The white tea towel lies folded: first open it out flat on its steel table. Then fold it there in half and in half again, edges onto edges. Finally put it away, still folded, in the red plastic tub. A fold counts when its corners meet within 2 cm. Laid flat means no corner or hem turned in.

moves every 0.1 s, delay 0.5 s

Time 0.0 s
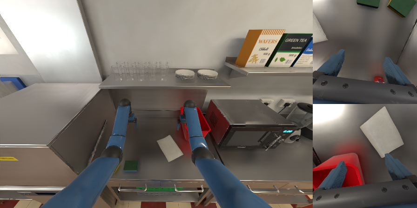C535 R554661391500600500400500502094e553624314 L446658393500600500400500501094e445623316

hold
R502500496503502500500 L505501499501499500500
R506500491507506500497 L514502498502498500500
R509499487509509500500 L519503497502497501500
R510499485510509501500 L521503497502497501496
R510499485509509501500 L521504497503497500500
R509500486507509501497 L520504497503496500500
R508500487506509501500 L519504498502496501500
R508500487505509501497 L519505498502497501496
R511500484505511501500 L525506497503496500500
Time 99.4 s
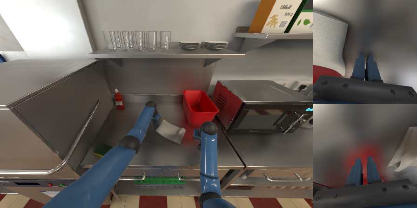C535 R570659366506592539404495526010e557652280 L497665412515596523415500553009e466609322

R462495511500507501500
R462495511500507501500
R463496510500508502500
R464496510500507502500
R466497510499507502500
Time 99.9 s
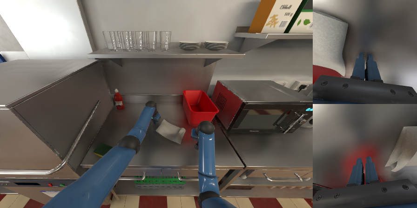C535 R565658368507592538405495530010e556652281 L497665412515596523415500553009e466609322

R470499509498506501500
R482508505495503500500
R495515501492501500500
R500518500491500500500
R501518499492500499500
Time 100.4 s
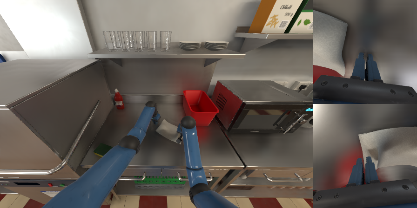C535 R545656374510592537410493543010e547649287 L497665412515596523415500553009e467609321

R500511499495500499500
R499500500500500500497
R500490500507500501500
R501480502512500502500
R506479509508499503500
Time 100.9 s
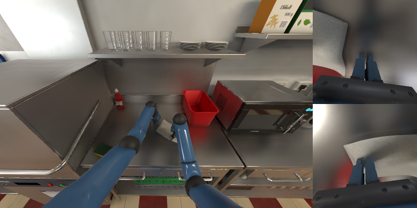C535 R538663376512596524412499548010e543645292 L497665412515596523415500553009e467609321

R510486516501499503505
R507501513494500502500
R502514505490500500500
R500519501489500499500
R500518500491500499500
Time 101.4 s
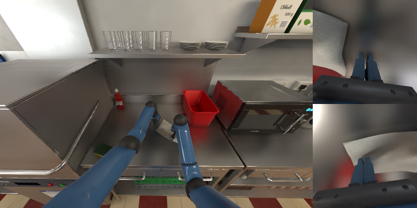C535 R539659376510594532412493547005e543646291 L497665412515596523415500553009e467609321

R500511499495500500500
R500502499
R500493499505500501500
R501485500511500501500
R504481501512500502500
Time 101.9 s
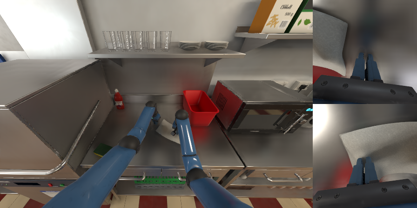C535 R541663381509598518412499548009e545641298 L497665412515596523415500553009e467609321

R508480502510499503500
R516481504507499504500
R522484506503499506500
R516491505501499504500
hold
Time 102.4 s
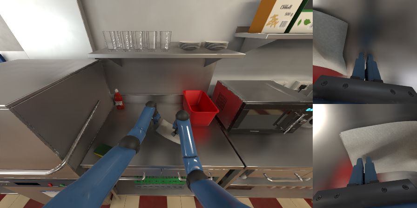C535 R541660381507596526412494547009e545642297 L497665412515596523415500553009e467609321

hold
R499499499
hold
hold
R487499506500500500516 L487486500
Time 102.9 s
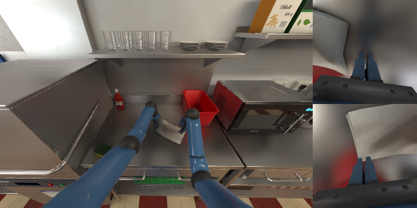C535 R549653383500594534412484545009e550642297 L497665412515596523415500553009e466609321

R474498512500500500529 L472473500
R469497514 L466469498
R471497513500500500533 L468471493501499500508
R477499511498500500500 L472474487505498500500
R482500509497501499514 L475478480508497501514
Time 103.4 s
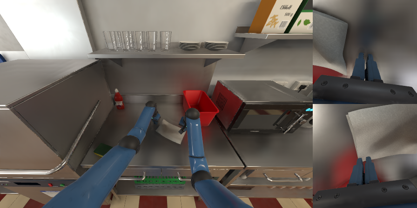C535 R549652383500594534412484545009e550642297 L497664412515596523415500553009e466609321

R484500509497501499500 L475479475510496501500
R484501509496501499504 L474478472511496501507
R484502509496501499500 L473478471511496501500
R483502510496501499503 L473479471511495501506
R484501510496502499500 L473479471511495501500
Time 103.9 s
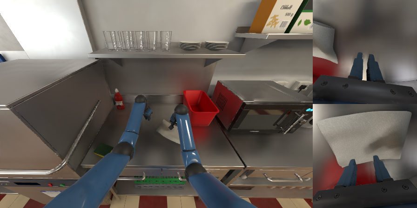C535 R534652391501595532412485546044e544637302 L480648408514595529414497551021e459618318

R484501510497502499503 L474478471511496501507
R484502509497501499500 L474478471510496501500
R484502509496501499504 L474478472510496501507
R484502510496501499500 L474478472511496501500
R484502510496501499503 L473479471511495501506
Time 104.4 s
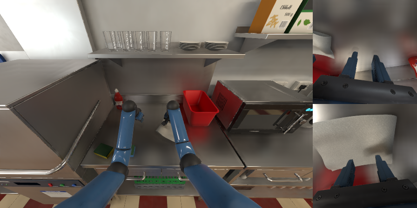C535 R525653396504597524413491549051e538629309 L466636393509586550410486542036e453636305

R484501510496501499500 L473479471511495501500
R484501509497502499500 L474478472511496501500
R490500505498501500500 L483485482507497501500
R497500502 L494494493
R500500501
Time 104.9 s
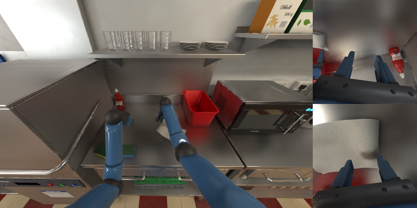C535 R516655402507598516414497551061e532617316 L451624377504574567408477531056e447646293

hold
hold
L500500500501500500500
R501503499499500499500
R502512499497500498500
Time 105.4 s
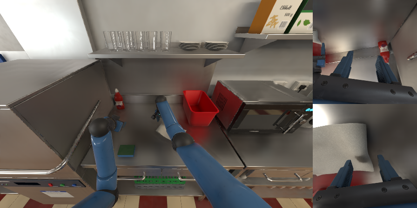C535 R511655405508599512415500553061e528605322 L442616367499565576407472522056e443650287

R503517499497500499500
R502517499499500500500 L500500500
R501515499501500500500
R500513499
R500509499
